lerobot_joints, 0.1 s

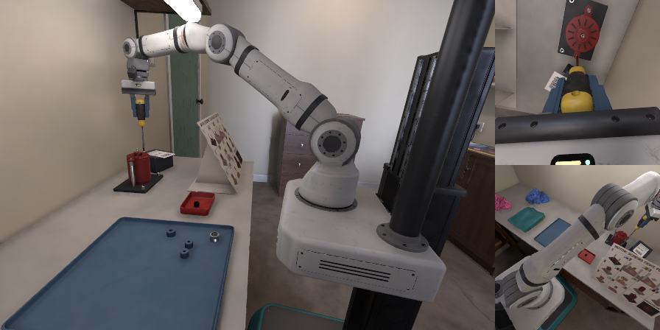R joints 14 51 46 0 82 -134, 748 -175 1049, 2 0 -100, 87 50 1, 31. Torso joints 484. Base. Camera 156 613 1164, 19 -93 -31, -97 -22 6
{"j1.pos": 14.3, "j2.pos": 50.9, "j3.pos": 45.8, "j4.pos": 0.0, "j5.pos": 82.3, "j6.pos": -134.2, "grip.pos": 29, "t1.pos": 484.3, "forward.pos": 0.0, "left.pos": 0.0, "turn_left.pos": 0.0}

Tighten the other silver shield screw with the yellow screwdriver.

{"j1.pos": 14.2, "j2.pos": 51.2, "j3.pos": 45.8, "j4.pos": -0.1, "j5.pos": 82.1, "j6.pos": -134.2, "grip.pos": 20, "t1.pos": 484.1, "forward.pos": 0.0, "left.pos": 0.1, "turn_left.pos": 0.0}
